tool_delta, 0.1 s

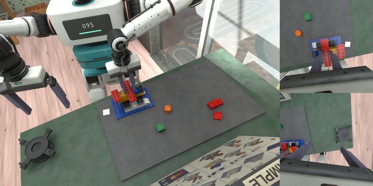R -379 481 356, 0 100 0, -99 0 -13, 128. L -113 603 519, 0 100 0, -94 0 -34, 31. Base. Camera 718, -8 77 63, 99 10 0

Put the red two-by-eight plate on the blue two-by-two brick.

R500500500 L500500501500500500515 B500500500
